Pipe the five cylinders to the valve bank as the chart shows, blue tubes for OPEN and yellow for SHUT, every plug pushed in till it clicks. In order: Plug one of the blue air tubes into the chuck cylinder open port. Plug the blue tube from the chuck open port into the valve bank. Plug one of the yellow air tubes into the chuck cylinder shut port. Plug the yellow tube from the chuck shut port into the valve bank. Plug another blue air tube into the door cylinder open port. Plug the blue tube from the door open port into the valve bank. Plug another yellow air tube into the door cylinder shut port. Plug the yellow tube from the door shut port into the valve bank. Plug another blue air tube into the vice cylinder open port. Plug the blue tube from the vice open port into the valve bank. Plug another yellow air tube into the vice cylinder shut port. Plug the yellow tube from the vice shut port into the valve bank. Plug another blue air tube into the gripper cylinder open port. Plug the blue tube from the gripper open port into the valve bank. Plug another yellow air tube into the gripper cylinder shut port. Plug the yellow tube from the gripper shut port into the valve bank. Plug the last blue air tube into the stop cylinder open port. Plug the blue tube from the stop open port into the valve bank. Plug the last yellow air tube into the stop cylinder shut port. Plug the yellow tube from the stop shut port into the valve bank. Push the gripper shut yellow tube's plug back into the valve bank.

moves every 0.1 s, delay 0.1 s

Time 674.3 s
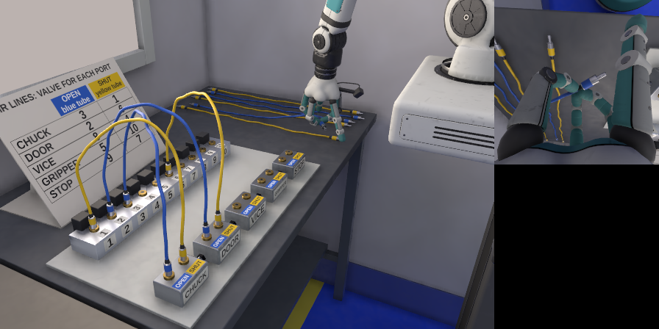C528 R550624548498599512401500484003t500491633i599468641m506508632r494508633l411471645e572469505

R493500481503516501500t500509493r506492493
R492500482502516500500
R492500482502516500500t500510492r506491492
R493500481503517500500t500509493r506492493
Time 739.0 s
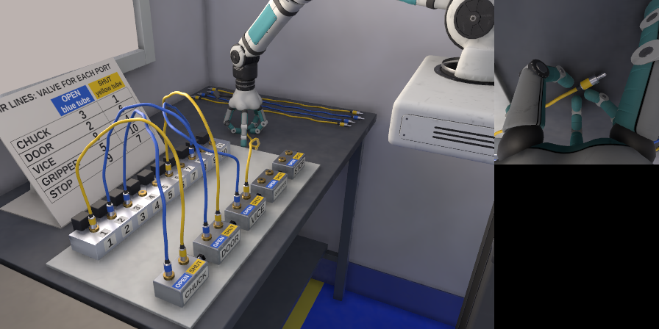C528 R496643575500600499597500526025t500480632i612463629m512516632r488517633l387463629e547515515

Rt500504500m497496500r503496500
Rt500504500m497496500r503496500
Rt500504501m497496501r502496501
Rt500504501m497497501r502496501
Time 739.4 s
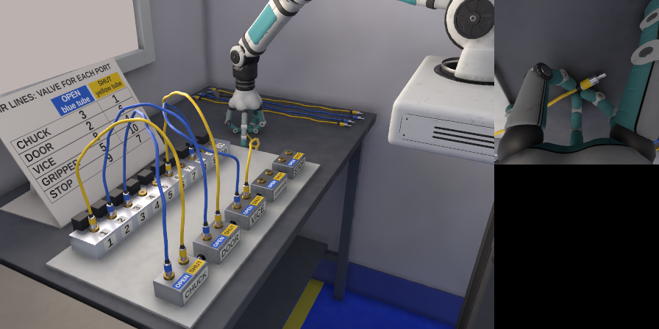C528 R496643575500600500597500526012t500486632i612463629m508511632r492512632l386463628e547515515

Rt500504500m497496500r503496500
Rt500505500m497496500r503496500
Rt500505500m497495501r504496500
Rt500500499m496495501r503497500
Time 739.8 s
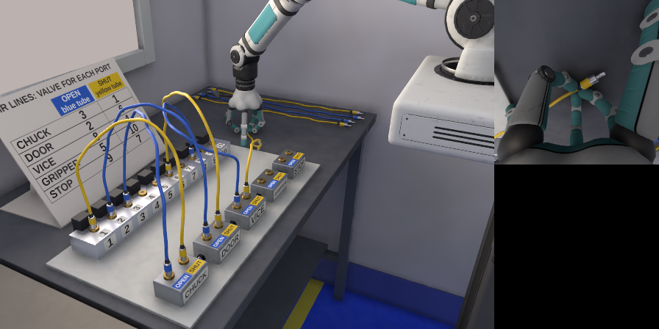C528 R496642575500600500597500526005t500489633i612463629m506508633r493508633l386463629e547515515

Rt500504497m497497497r503497497l501500501
Rt500509494i497502503m495495494r505494494l504501503
Rt500513491i494502505m494493492r507492492l506502505
Ri494502505m493492492r507491492l506502505
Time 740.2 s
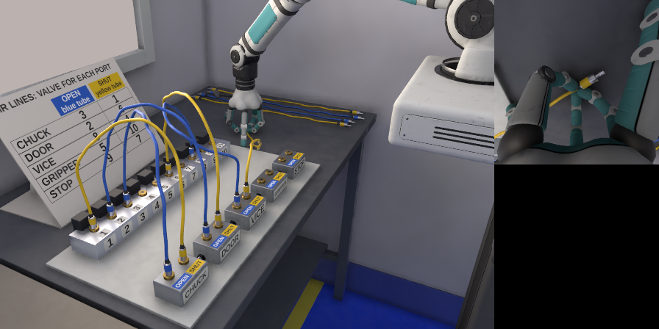C528 R496642575500600500597500526003t500490633i612463630m505506633r494508633l388464630e547515515

R502502498i494502505l506502505
R502496498i494502505
R502488498i494502505l506502505
R501477499t500509493i494502504m494493493r506492493l506502505
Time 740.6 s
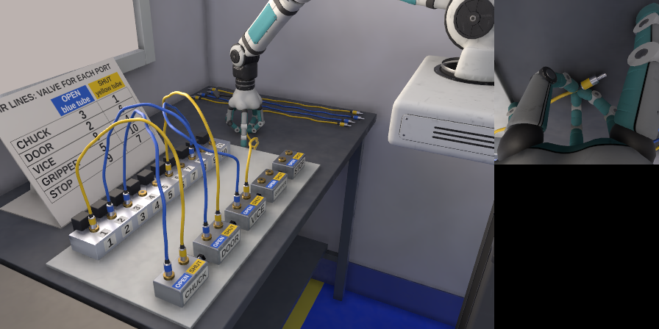C528 R496642574500600500597500526002t500491633i606466635m505507633r494508633l391465633e547514515

R500469499t500507495i494502504m496495495r505494495l506502504
R500464498500499500500t500506496i494502504m496496496r504495496l506502504
R500461496500498500500i493502504l506502504
R497463488500493500500i493502504l507502504
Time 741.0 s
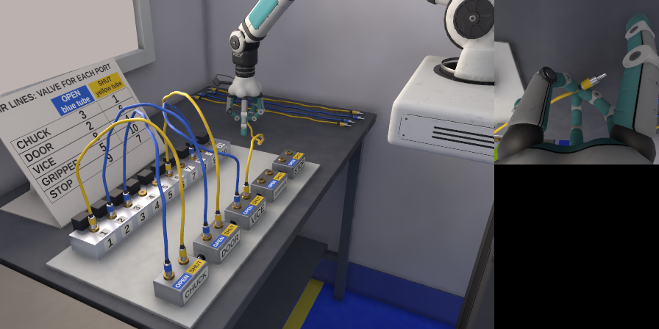C528 R496630574500600500596500527003t500491634i598468640m505507633r494508634l399467638e548504513

R494467477500487500500l507502504
R490473464500480500500i495502502l507502504
R486478455500474500500m496495495l506502503
R485482450499471499500t500508495m496494495r505494495
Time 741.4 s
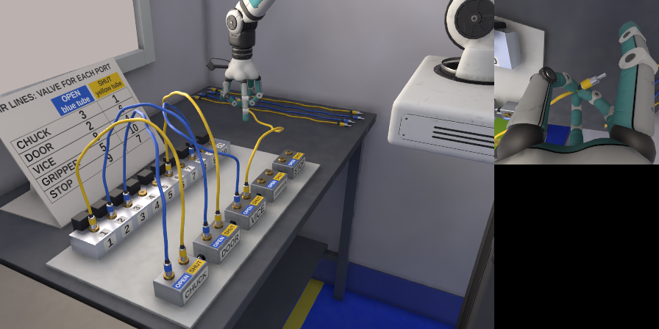C528 R493616565500600501589500545003t500490634i591470644m505507634r494508634l407470643e549490506

R484486448498471498500t500508494m495493494r505493494
R485497449496474496500t500509493r506492493
R485508452493479493500t500510492m494492492r507491492
R485520456491484488500t500509493m495493493r506492493
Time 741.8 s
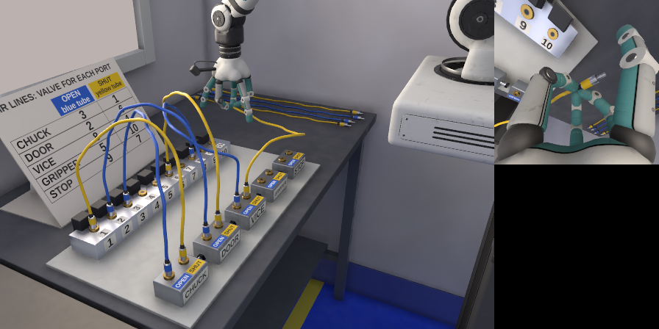C528 R486611542503600499562499578003t500491634i589471645m505507634r494508634l411471645e545482495

R487526461491488486500t500508494m495493494r505493494
R493519476494493491500t500506496m496495496r504495496l501500501
R499506492
R502499499
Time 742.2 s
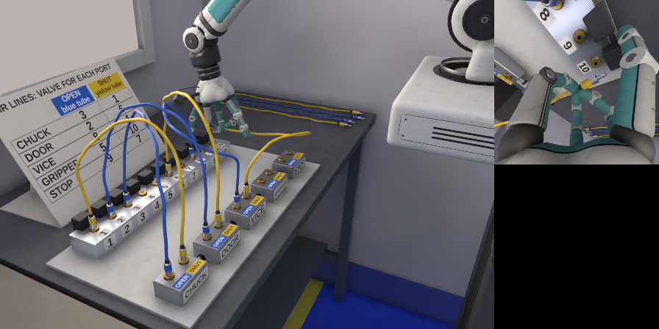C528 R481620526521597490546499589003t500491634i589471645m505507634r494508634l411471645e535493491

Rt500506495
Rr505494495
Rt500508494m496494494r505493494
Rt500506495m496495495r504494495
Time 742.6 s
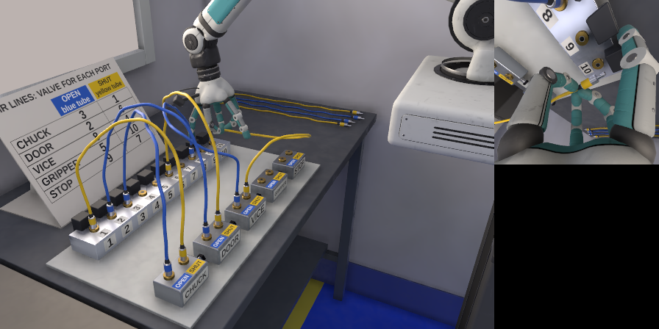C528 R481620525521597489546500589003t500491634i589472645m505507634r494508634l411471646e535493491

hold
hold
R501499501
hold
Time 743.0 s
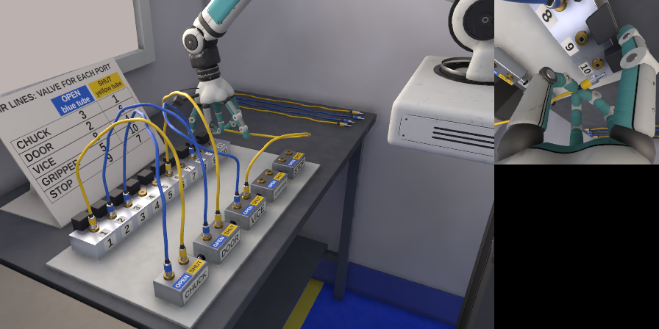C528 R481620525521597489546500589003t500491634i589472645m505507634r494508634l411471646e535493491

hold
R502499500
hold
R501504501t500506496m497495496r504495496l499500499
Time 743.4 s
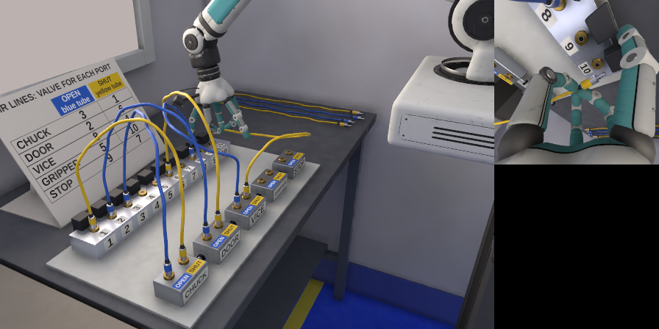C528 R481620526521597489546500589003t500491634i589471645m505507634r494508634l411471646e535493491

R501512503500499500500t500505496i501499500m497496496l498500499
R501515503499499500500i503499499l496499498
R501512501i504498498l496499498
R499507500i504499498r503496496l495498498
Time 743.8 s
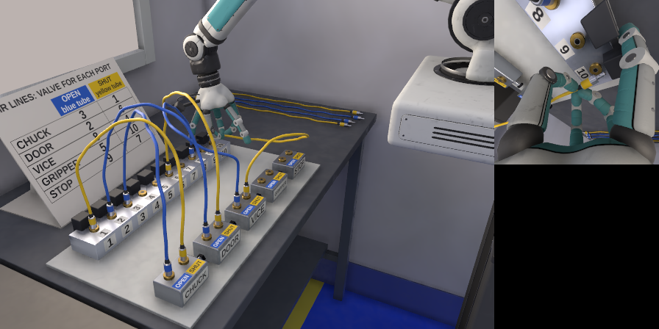C528 R481625526521597489545501589003t500490634i591470644m505507634r494508634l409471644e534497492

R497502498i504499498m497496497l496499498
R495499498t500505497i504499498l497499498
R495499501l498499498
R496498503501500501500i502499499
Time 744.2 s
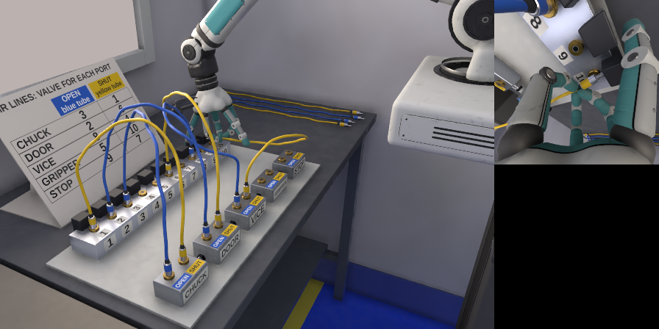C528 R479626526521597489545501589003t500490634i596469642m505508634r494508634l405469642e533499492

R496496503501500502500t500505496m497495496r504495496l499500500
R496493502501500503500t500506495i498501501r504494495l502501501
R496491503502500504500i496501502m497494495r505494495l505502503
R494489504503501504500t500507495i495502503
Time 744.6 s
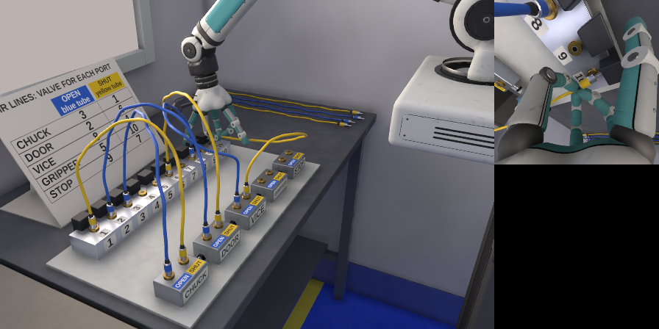C528 R479625526519598490545501589003t500491634i596469642m505508634r493508634l405469642e533499492

R493489504503501505500t500507494i495502503r505494494l504501502
R493489504503500506500m496494495l503501502
R493489504503500506500i497501501l503501501
R492490505503500506500
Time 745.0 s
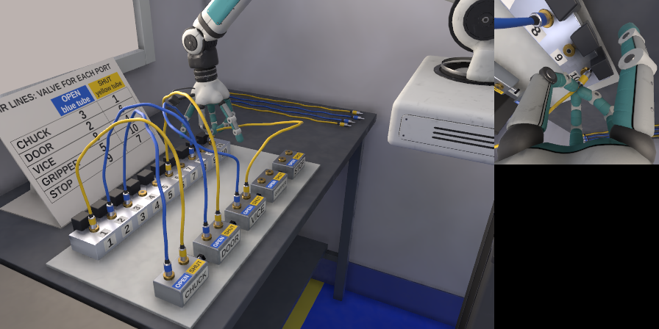C528 R475621528512599494546500589003t500490634i591471645m505507633r493507634l409471645e535494491

R491492505503500506500
R491495506503501506500
R490497506503501506500
R492498505503500505500
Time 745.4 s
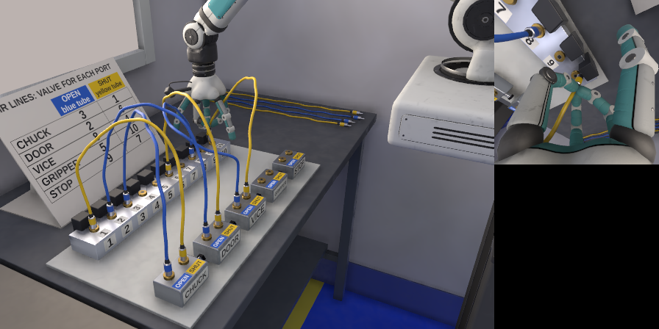C528 R470618530503600498547500589001t500491634i589471645m505504632r494508633l411471645e536491490

R497498502
hold
hold
hold
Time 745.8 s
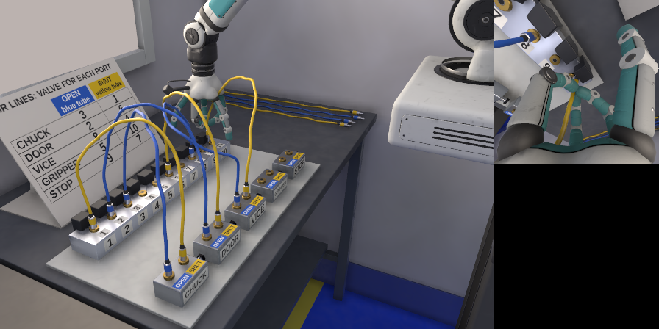C528 R469618531500600500546500589001t500491634i589471645m504504632r493507633l411471645e536490490

R501497500t500511491i503499499m495495494r508491492l497499499
R504489498500501500500t500516486m492491490r511487488
R508479497500503500500t500517484i501499500m491490488r511486486l499499500
R510468496500508500500i499500501l501500501
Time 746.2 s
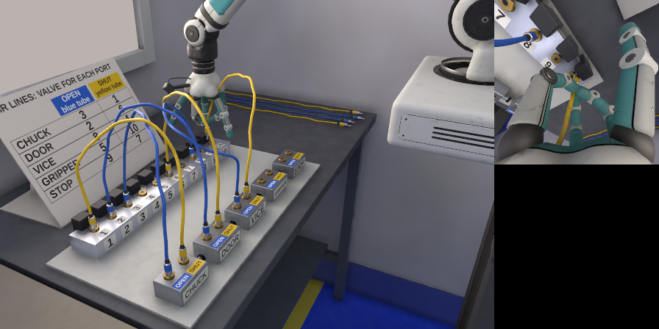C528 R470615531500600500547500588000t500492633i592470644m504503631r493507633l408470644e537488489

R510458496499514500500i498501501l502501501
R508449497499520500500i499500500
R507442498500525499500
R506439497500527499500i499500500l501500500
